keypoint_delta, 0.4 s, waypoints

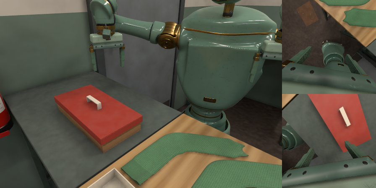R -128 232 670, 0 100 -1, -91 -1 -42, 100. L 424 231 520, 0 100 0, -93 0 36, 110. Base. Camera 414, 0 47 88, 100 0 0

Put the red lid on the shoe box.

R518493538507499488496501517 L500500500499500500499500500
